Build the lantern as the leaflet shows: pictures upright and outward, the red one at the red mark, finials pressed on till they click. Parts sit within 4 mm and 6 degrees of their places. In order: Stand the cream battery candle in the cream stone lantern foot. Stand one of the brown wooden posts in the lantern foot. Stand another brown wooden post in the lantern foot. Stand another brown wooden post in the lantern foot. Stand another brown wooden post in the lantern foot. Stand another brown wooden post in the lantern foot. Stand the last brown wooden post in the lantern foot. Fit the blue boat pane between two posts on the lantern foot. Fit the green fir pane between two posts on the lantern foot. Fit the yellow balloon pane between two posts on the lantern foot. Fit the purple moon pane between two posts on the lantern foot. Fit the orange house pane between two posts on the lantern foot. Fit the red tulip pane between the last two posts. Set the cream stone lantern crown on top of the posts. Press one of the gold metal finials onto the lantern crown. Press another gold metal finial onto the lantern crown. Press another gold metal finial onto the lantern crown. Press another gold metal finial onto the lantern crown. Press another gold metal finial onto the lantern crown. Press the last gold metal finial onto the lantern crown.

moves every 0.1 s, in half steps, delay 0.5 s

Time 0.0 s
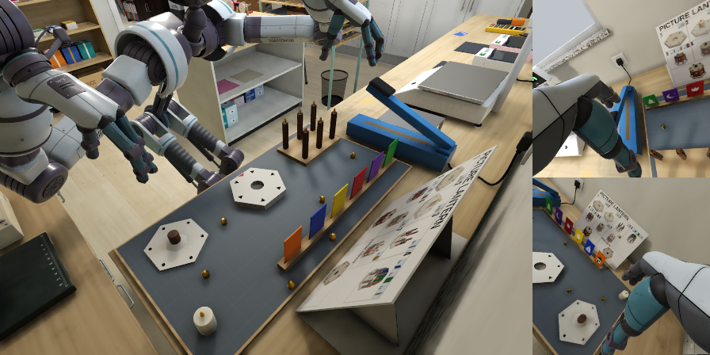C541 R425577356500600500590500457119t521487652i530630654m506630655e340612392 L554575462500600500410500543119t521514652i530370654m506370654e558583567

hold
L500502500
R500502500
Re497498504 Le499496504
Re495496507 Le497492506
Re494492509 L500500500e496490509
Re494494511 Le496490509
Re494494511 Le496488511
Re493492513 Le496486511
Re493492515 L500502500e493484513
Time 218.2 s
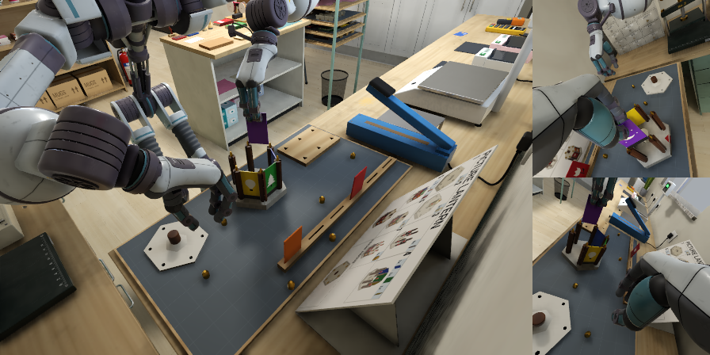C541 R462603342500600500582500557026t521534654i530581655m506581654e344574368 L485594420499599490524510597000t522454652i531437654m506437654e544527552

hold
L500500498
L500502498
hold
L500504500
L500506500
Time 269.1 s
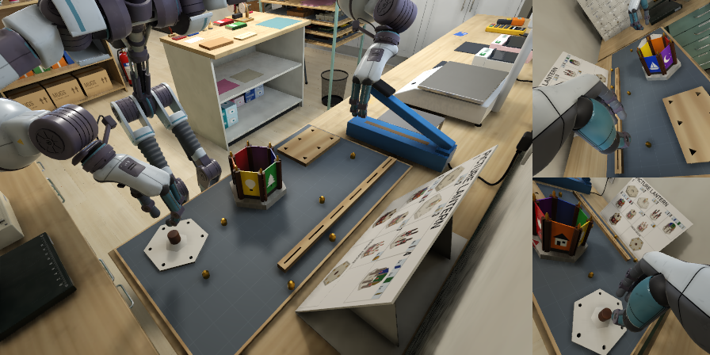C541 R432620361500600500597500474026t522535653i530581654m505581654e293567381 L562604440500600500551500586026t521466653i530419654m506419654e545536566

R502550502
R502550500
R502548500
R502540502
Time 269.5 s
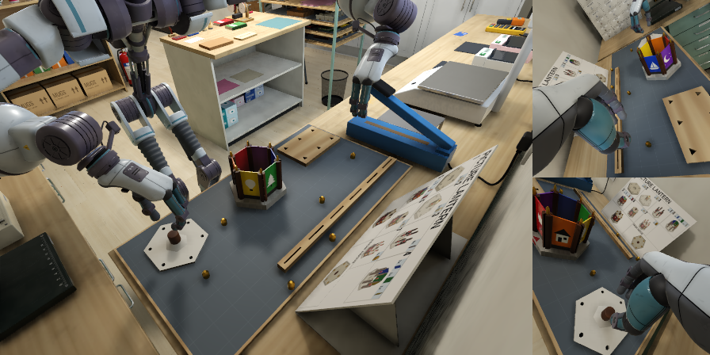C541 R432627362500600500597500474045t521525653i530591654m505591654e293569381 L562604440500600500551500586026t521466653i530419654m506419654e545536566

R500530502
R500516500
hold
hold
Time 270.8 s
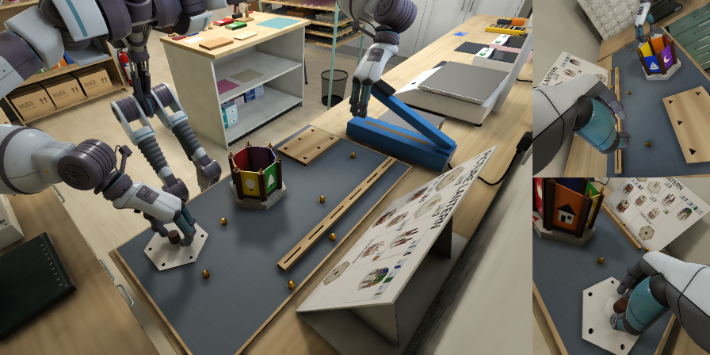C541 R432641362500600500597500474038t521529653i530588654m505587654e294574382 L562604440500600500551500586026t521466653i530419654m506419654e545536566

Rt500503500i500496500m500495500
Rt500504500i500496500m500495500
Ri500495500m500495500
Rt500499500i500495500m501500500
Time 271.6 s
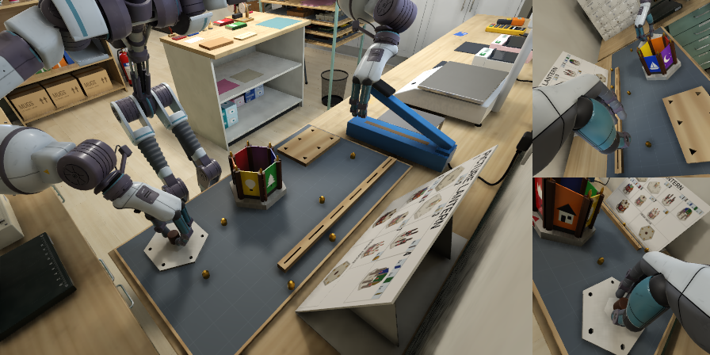C541 R432641362500600500597500474022t522535653i530578654m505577655e294574382 L562604440500600500551500586026t521466653i530419654m506419654e545536566

Rt501517496i500492497m500493498
Rt501515496i500492497m500494498
Rt501515496i500491497m500493497
hold
hold
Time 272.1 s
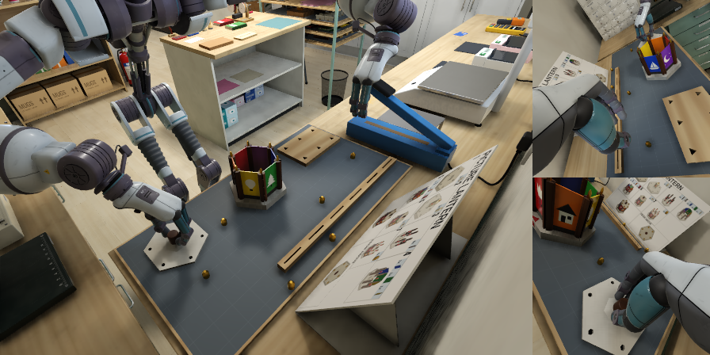C541 R432641362500600500597500474019t522536653i530574654m506576655e294574382 L562604440500600500551500586026t521466653i530419654m506419654e545536566

R498492500
R496482499
R498466500t501516496m501493497
R500454502
R507440505500502500500t501517495i499492497m500492497
R514434511500504500500t501519495i499490497m500491497e508482491
R523432519500508500500t502521494i499489496
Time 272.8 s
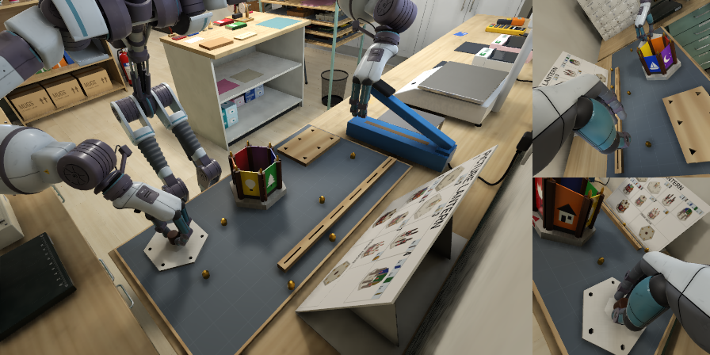C541 R432640362500600500597500474017t522536653i530572654m506576655e294573382 L562604440500600500551500586026t521466653i530419654m506419654e545536566

R528436524500510502500m501490496
R533440531500510500500
R533440529500512500500t501520494
R535442531500512500500
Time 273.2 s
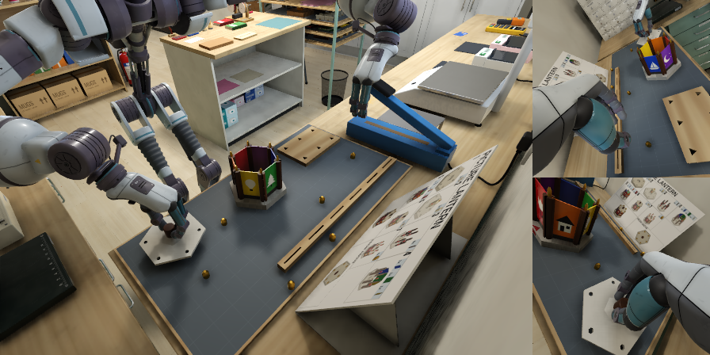C541 R432632362500600500596500474017t522537653i530572654m506576655e293571381 L562604440500600500551500586026t521466653i530419654m506419654e545536566

R537444530500512500500
R539442532500512500500
R539444532500512502500
R542452537500512502500
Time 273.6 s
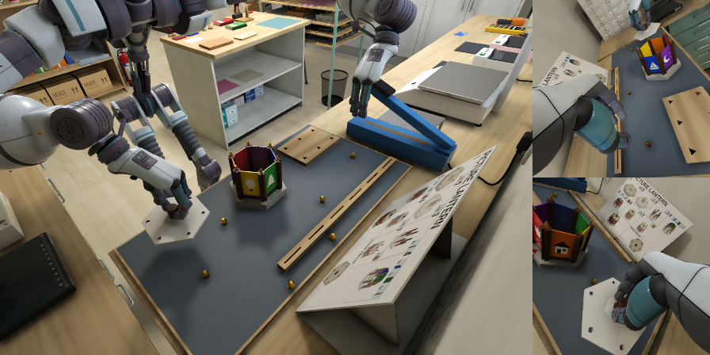C541 R437619366500600500595500468016t522537653i530572654m505576655e298570379 L562604440500600500551500586026t521466653i530419654m506419654e545535566

R543464541500514500500e567506480
R548478544500514500500
R552486545500514500500
R556496548500516500500
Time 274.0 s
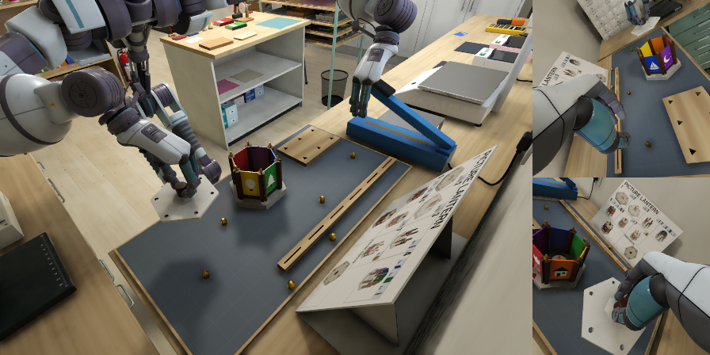C541 R444608372501600500591500460016t522537653i530572654m505576655e307572375 L562604440500600500551500586026t521466653i530419654m506419654e545535566

R556498548500516500500
R556502550500516500500
R556500550498516500500e592516498
R556500550498516500500e594512500
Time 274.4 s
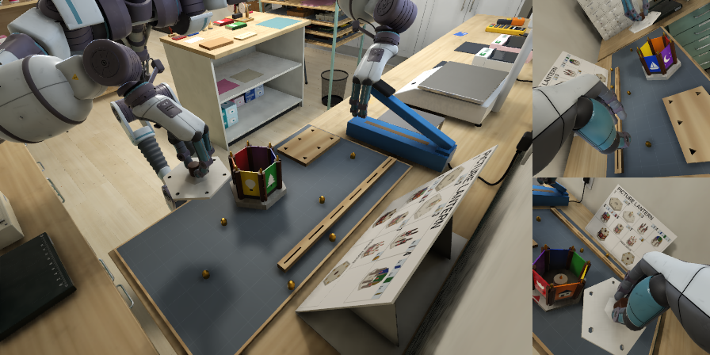C541 R454600381500600500587500450016t522537653i530572654m505576655e324575371 L562604440500600500551500586026t521466653i530419654m506419654e545535566

R556498550498514500500e593512502
R553504551500512502500e590516507
R554508549500508502500e584514510
R548512544500504500500e571512512
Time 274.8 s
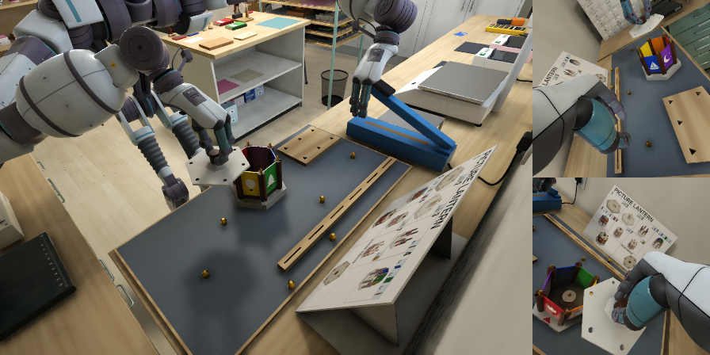C541 R466600391501600501580500441016t522537653i530572654m505576655e342580370 L562604440500600500551500586026t521466653i530419654m506419654e545535566

R539518538500502500500
R527512528
R517506518
R507504507
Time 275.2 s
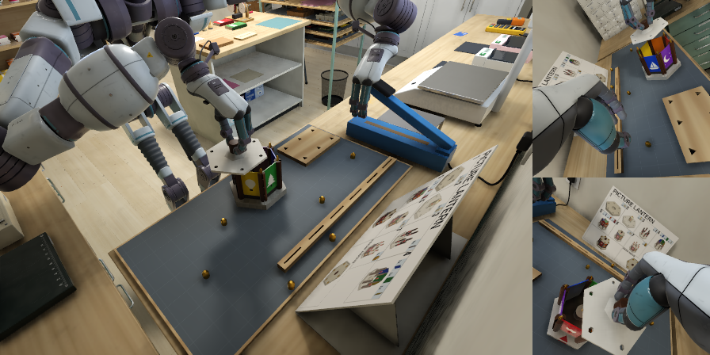C541 R475600400500600500575500434016t522537653i530572654m505576655e356582370 L562604440500600500551500586026t521466653i530419654m506419654e545536566

Ri499490497m501489495
R500500500
hold
hold
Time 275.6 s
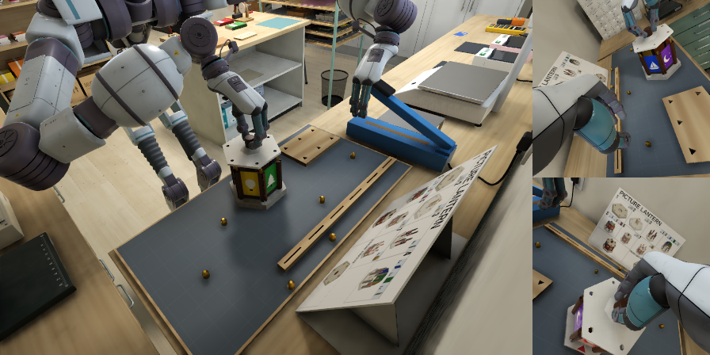C541 R484603407500600500573500432016t522537653i530572654m505576655e368584372 L562604440500600500551500586026t521466653i530419654m506419654e545535566

R500500500
R498504500498498500500
R498506500498496498500
R498508500498496498500
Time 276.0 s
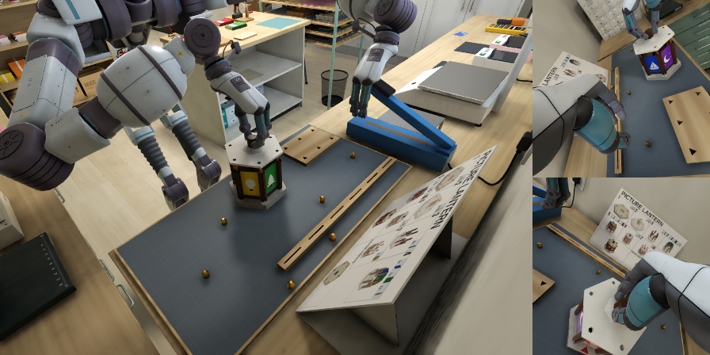C541 R485603408500600500573500432016t522537653i530572654m505576655e369585373 L562604440500600500551500586026t521466653i530419654m506419654e545535566

R498506500500496500500
R498506500498496500500
R498504500
hold
hold
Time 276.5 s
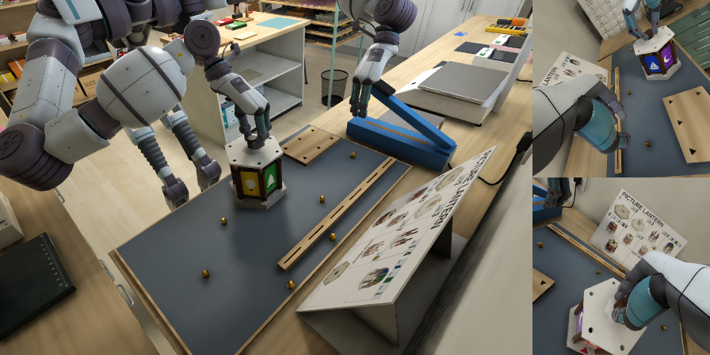C541 R484604408501600499575499433016t522537653i530572654m505576655e367585373 L562604440500600500551500586026t521466653i530419654m506419654e545535566

hold
R500502498500498500500
R500504498
R500504498
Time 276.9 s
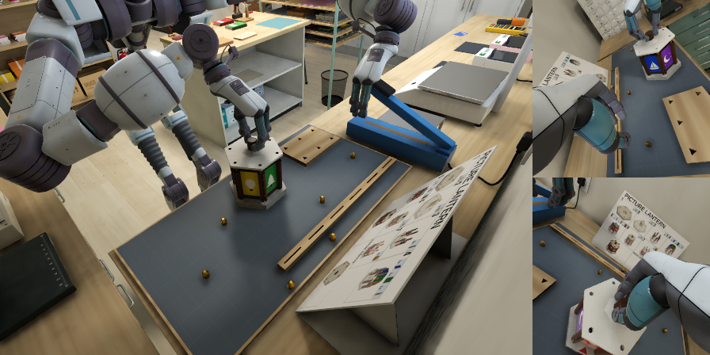C541 R484606408501600499576498435016t522537653i530572654m505576655e366586373 L562604440500600500551500586026t521466653i530419654m506419654e545535566

R500504500
R500506502
R500506502t500520494
R500506500
R500504500
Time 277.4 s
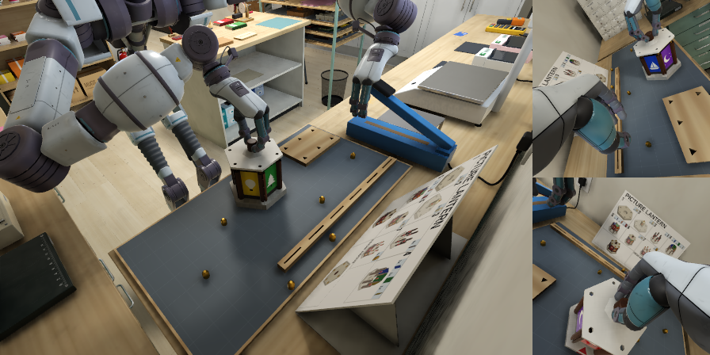C541 R484606408501600499576498436016t522537653i530572654m505576655e366586373 L562604440500600500551500586026t521466653i530419654m506419654e545535566

R500506500
R500506500
R500508500
R500506500
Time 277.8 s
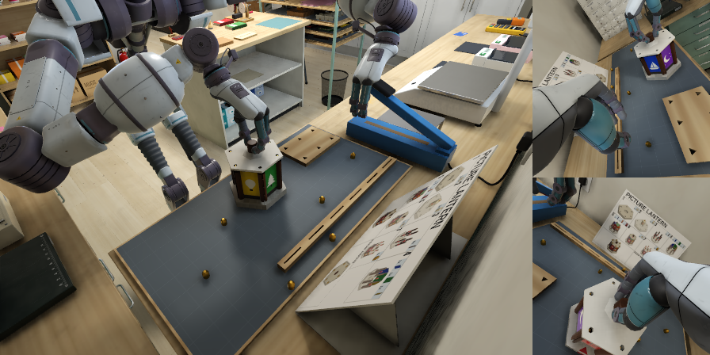C541 R484607408501600499576498436016t522537653i530572654m505576655e365587373 L562604440500600500551500586026t521466653i530419654m506419654e545535566

R500506500
R500504500
R500504500
R500504500
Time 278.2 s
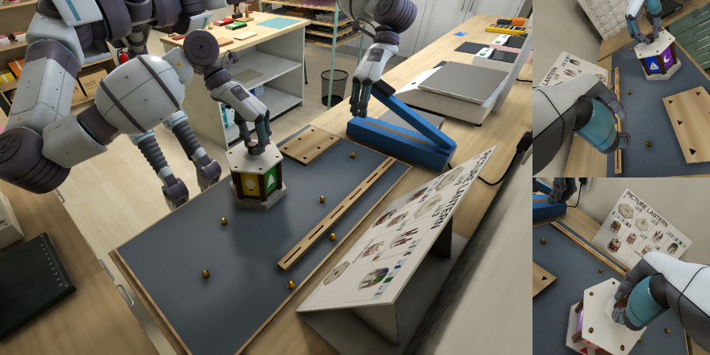C541 R484609408501600499576498436016t522537653i530572654m505576655e365587373 L562604440500600500551500586026t521466653i530419654m506419654e545535566

R500504500
R500506500
hold
R500500500t500520494m501488495
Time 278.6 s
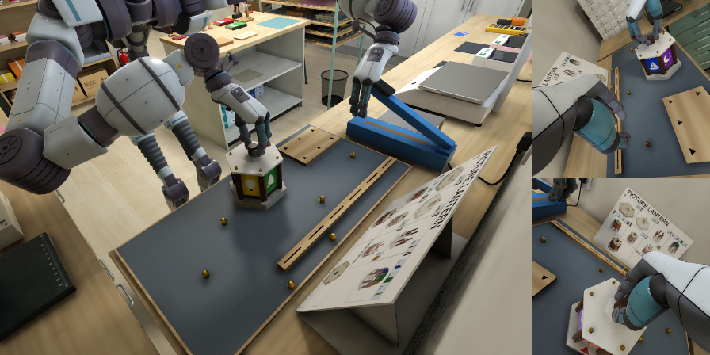C541 R484610408501600499576498436016t522537653i530572654m505576655e365588373 L562604440500600500551500586026t521466653i530419654m506419654e545535566

hold
hold
hold
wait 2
Rt500516495i500493497m501490495
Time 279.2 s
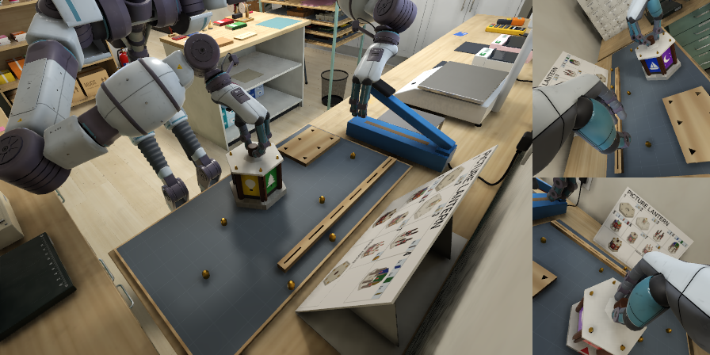C541 R484610408501600499576498436016t522537653i530572654m505576655e365588373 L562604440500600500551500586026t521466653i530419654m506419654e545535566

Rt500506498i500497499m500496498
Rt500499500i500501500m500501500
hold
Ri500501500m500501500
Rt500499500i500501500m500501500
Rt500498500i500503500m500502500
Rt500494500i500509500m500507500
Rt500491500i500514500m501510499
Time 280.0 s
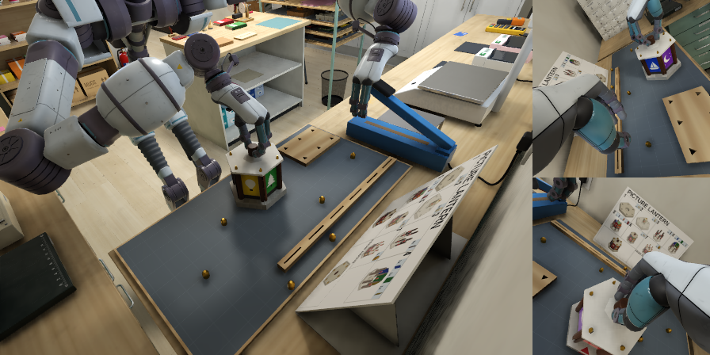C541 R484610408501600499576498436020t522535653i530573654m505578655e365588373 L562604440500600500551500586026t521466653i530419654m506419654e545535566

Rt500492500i500512500m501509499
Rt500496500
Rt500499500m500502500
Rt500501500
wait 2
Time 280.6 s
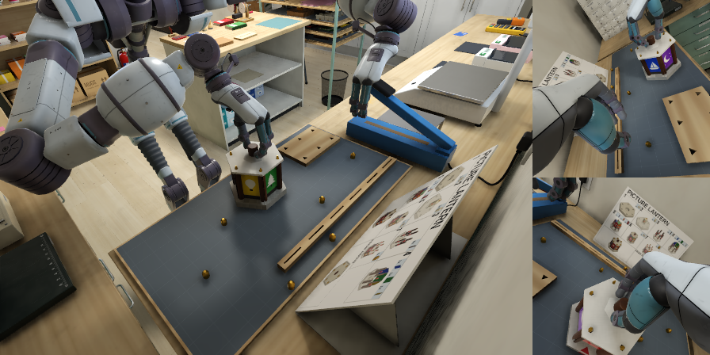C541 R484610408501600499576498436033t522530653i530582654m505584655e365588373 L562604440500600500551500586026t521466653i530419654m506419654e545535566

R500488500
R500472500
R500448500
R498438498500498500500
R491444482500490500500
R485464464502482500500
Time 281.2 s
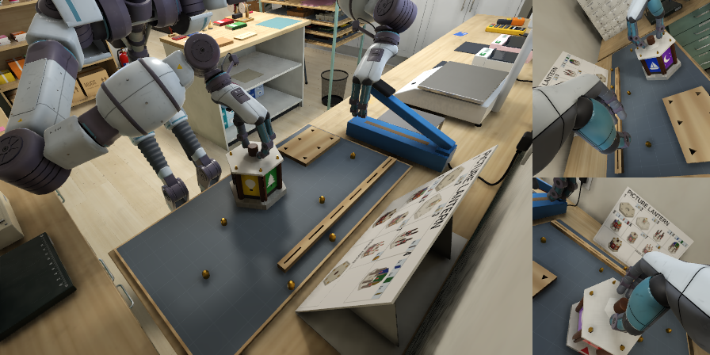C541 R484610408501600499576498436042t522527653i530589654m506589654e365588373 L562604440500600500551500586026t521466653i530419654m506419654e545535566

R476486444502474500500e430476484
R472500433502468500500
R469508429500466500500
R471510431500466500500
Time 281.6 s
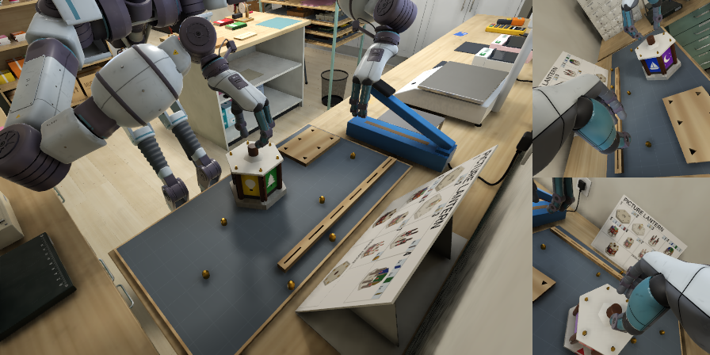C541 R484599407502600498578498438042t522527653i530589654m506589654e366584372 L562604440500600500551500586026t521466653i530419654m506419654e545535566

R471512429500466500500
R471510427502466500500
R468510424502466500500
R468510426502466498500
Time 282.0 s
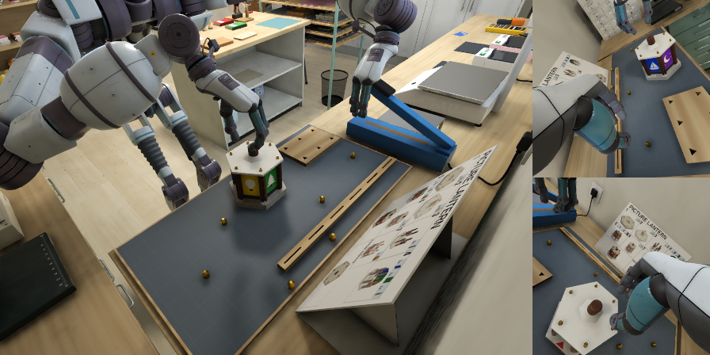C541 R479597397501600499588499452042t522527653i530589654m506589654e356580370 L562604440500600500551500586026t521466653i530419654m506419654e545535566

R469508427500466498500
R471510429500466500500e465486501
R473508431500466500500
R471506431500466500500
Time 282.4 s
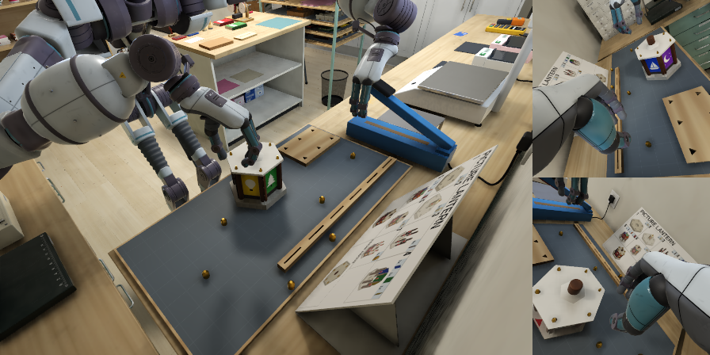C541 R474599383500600499597499474042t522527653i530589654m506589654e341578369 L562604440500600500551500586026t521466653i530419654m506419654e545535566

R471508431502466500500
R469510429502466502500
R469512431500464502500
R469510431500464502500
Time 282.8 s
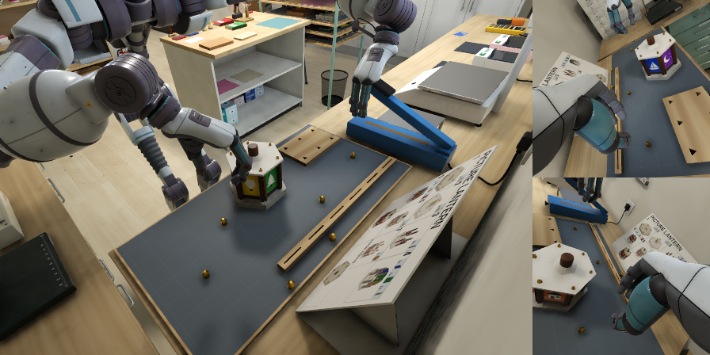C541 R467601368501600499600499498042t522527653i530589654m506589654e332576370 L562604440500600500551500586026t521466653i530419654m506419654e545535566

R471510431500466502500
R472510433500468502500
R480508447500474502500
R487506463500482502500
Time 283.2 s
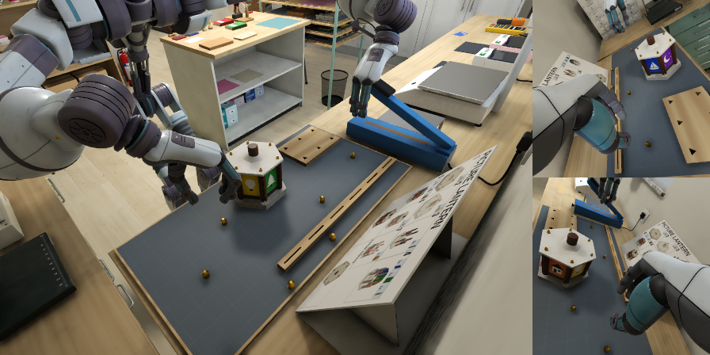C541 R461603354501600501598499522042t522527653i530589654m506589654e330575370 L562604440500600500551500586026t521466653i530419654m506419654e545535566

R495504483
Re500492498
R500500500498500500500
hold
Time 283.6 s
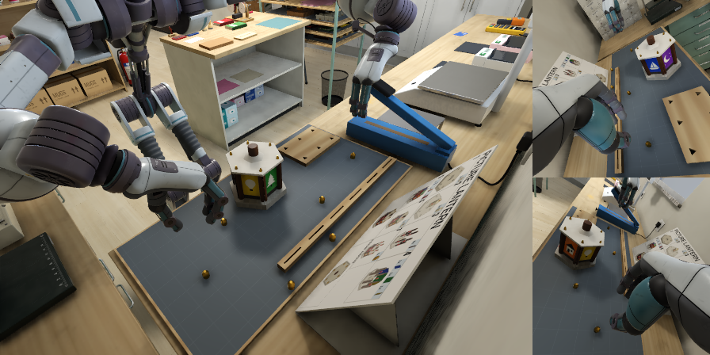C541 R455605340501600501589499546042t522527653i530589654m506589654e335576369 L562604440500600500551500586026t521466653i530419654m506419654e545535566

R500500500
Lt500501500i500497501m500501500
Lt500511502i498486503m500510493
Lt500528503i496470503m502525471
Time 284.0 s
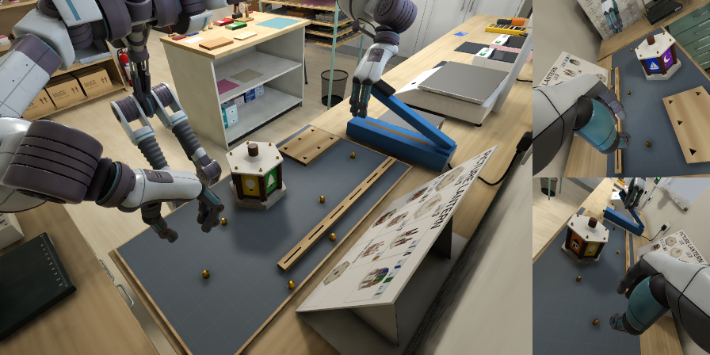C541 R454605337500600500587500549042t522527653i530589654m506589654e336575369 L562604440500600500551500586026t521466653i530419654m506419654e545535566

Lt501536500i494460498m503526451
Lt501535496i494469495m503513456
Lt500522496m501500472
Li498494498m500499488
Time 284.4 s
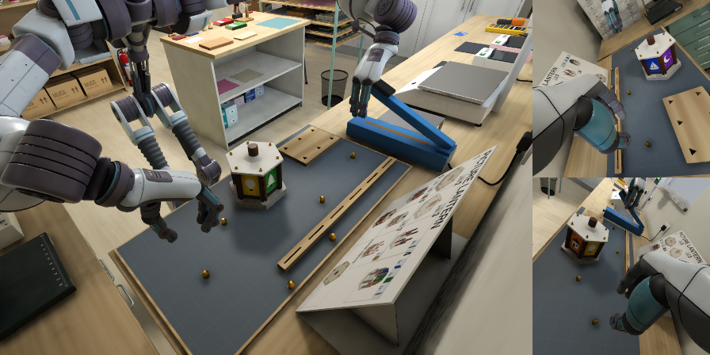C541 R454605337500600500587500549042t522527653i530589654m506589654e336575369 L562604440500600500551500586030t521468654i530414656m506422653e545535566

Lm500500494
hold
Lt500499501i499502501
L500504500t500495501i499505501
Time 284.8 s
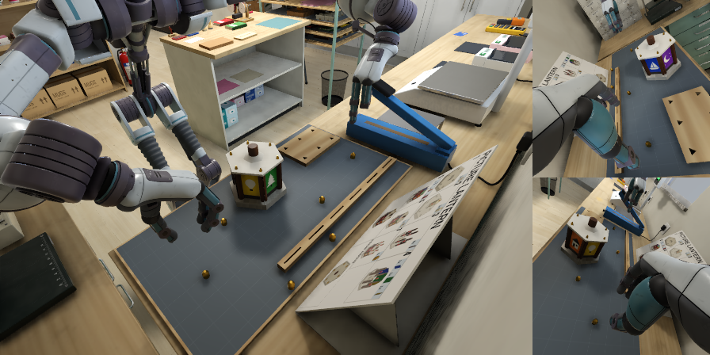C541 R454605337500600500587500549042t522527653i530589654m506589654e336575369 L562604440500600500551500586076t522507654i523374654m509446602e545535566

L500508500t500492501i500508501
L500516500t500491501i500508501
L502524498t500490500i500506499
L502534498t500490500i500504498
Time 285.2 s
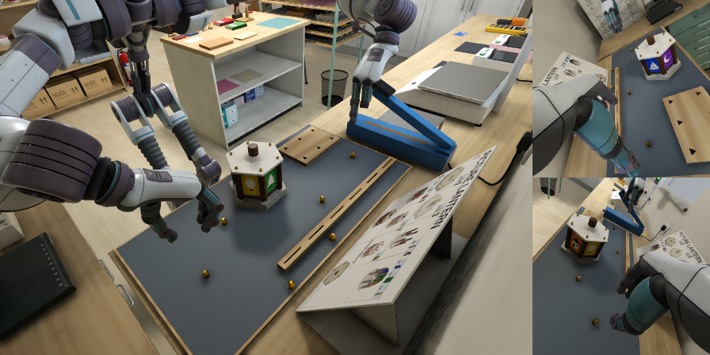C541 R454605337500600500587500549042t522527653i530589654m506589654e336575369 L562604440500600500551500586084t521513652i522371653m509446593e545535566

L502540498t500490500
L502544500t500490500i500504499
L502546500t500489500i500507500e501514496
L500548500t500489500i500509500e501514494
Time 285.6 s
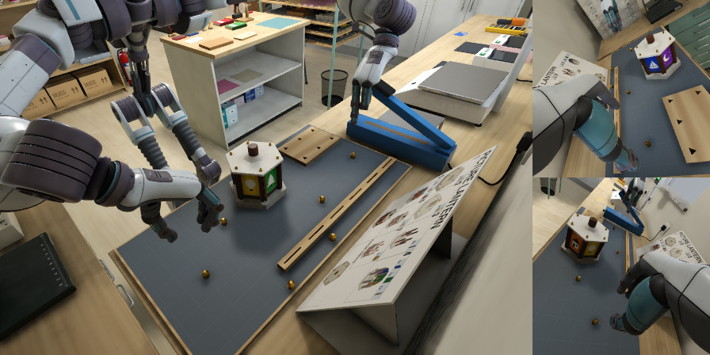C541 R454605337500600500587500549042t522527653i530589654m506589654e336575369 L562607440500600500551500586066t521502653i521386657m509446593e545537566

L500548498t500490500i500510500e501516494
L500548498t500491500i500510500e502520492
L500548500t500491500i500511500e499520494
L500546500t500491500i501511500e499520494
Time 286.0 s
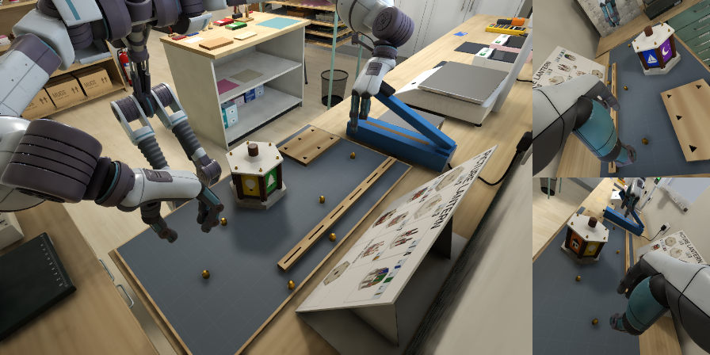C541 R454605337500600500587500549042t522527653i530589654m506589654e336575369 L562615440500600500551500586050t521489653i522392655m509446593e546540565

L500546500t500492500i501511500e499520494
L500552500t500497499i500505499m500500499e502522490
L503544496t500502500i500501500m499500500
L503536496t500499500i500501500
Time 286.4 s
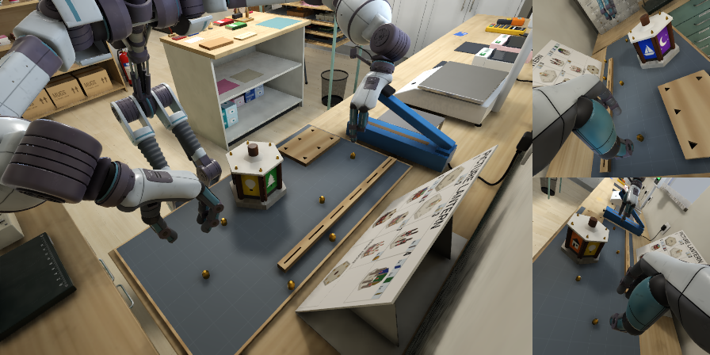C541 R454606337500600500587500549042t522527653i530589654m506589654e336575369 L562624439500600500551500586033t521478653i522403655m509446593e546543563

R500496500 L500526498t500497500i500503500
L500518500t501488498i501512498m501500497
L500512502t500499500i500501500m501500500
Lt500495499i500504499m500500499
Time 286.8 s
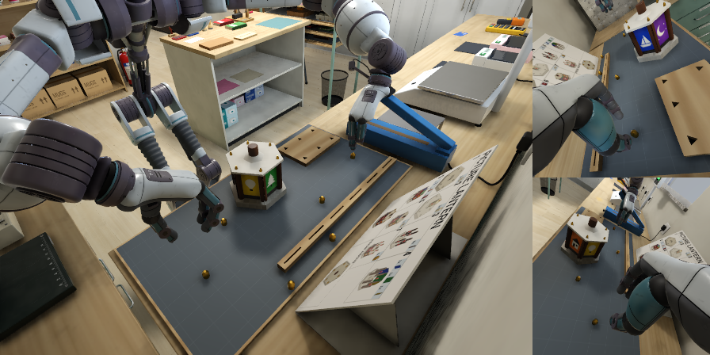C541 R454606338500600500587500549042t522527653i530589654m506589654e336575369 L563634439500600500551500586021t521471653i522414654m509446592e546548561

Lt499504501i499495501m500500502
hold
hold
hold
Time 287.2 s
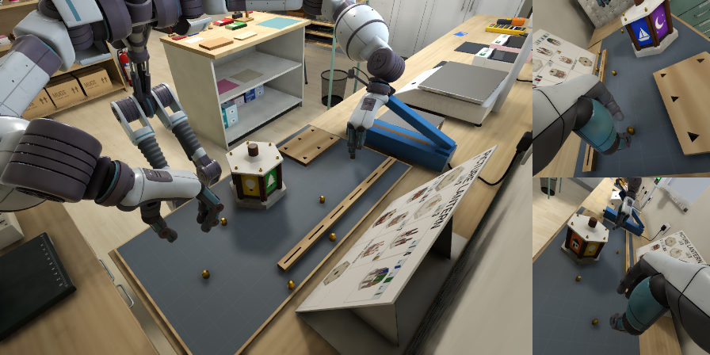C541 R454605338500600500587500549042t522527653i530589654m506589654e336575369 L563638439500600500551500586010t522464652i523421654m509446591e546550561

L500502500t500501500i500499500
L498508502
L496510501
L496512501
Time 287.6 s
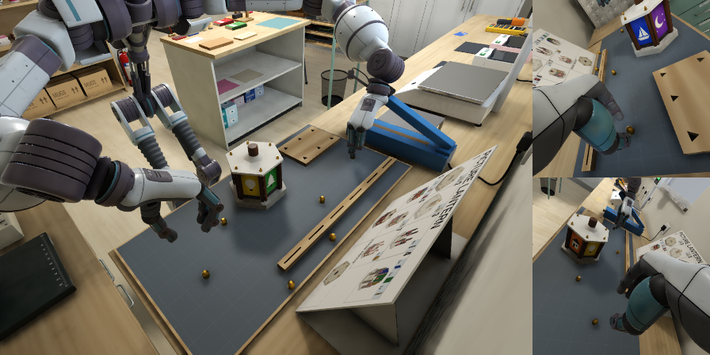C541 R454605338500600500587500549042t522527653i530589654m506589654e336575369 L563639439500600500551500586016t521468653i523416655m509446593e546551561

L500510502
L500510502
L500508500
L500510500
L500510500
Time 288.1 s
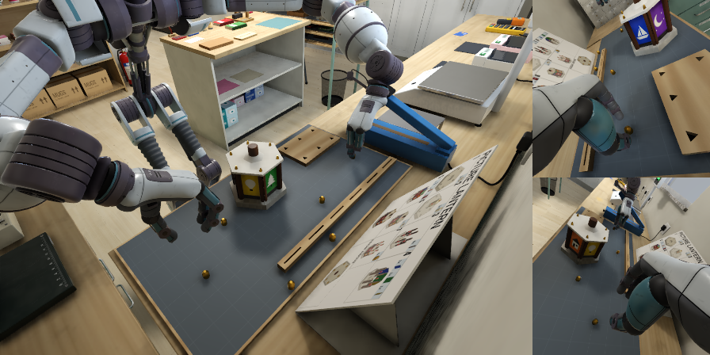C541 R454605338500600500587500549042t522527653i530589654m506589654e336575369 L562640439500600500551500586017t521468653i523416655m509446593e546551561

L502510500
L502510500
L502512502
L500510502
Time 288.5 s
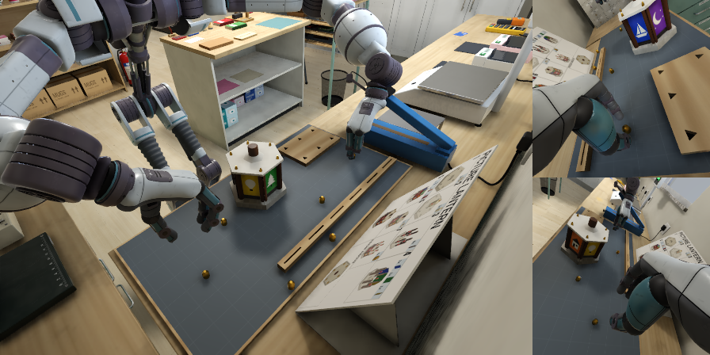C541 R454605338500600500587500549042t522527653i530589654m506589654e336575369 L562642439500600500551500586017t521468653i523416655m509446593e546552561

hold
hold
hold
L500502500496500501500
